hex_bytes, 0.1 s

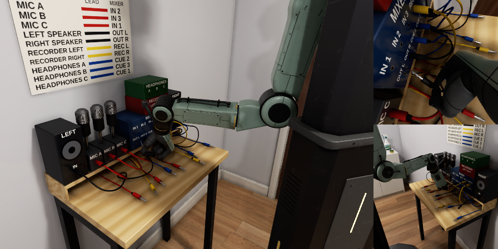R -149 488 817, -63 77 -3, 59 50 64, 0, tips 22 46 128, 25 65 130, 8 54 76, -14 52 68. Base. Camera 539, 1 39 92, 100 -2 0

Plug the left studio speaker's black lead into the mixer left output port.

800800800800800800FED7F77E88137F7822814800800800800800800800800800
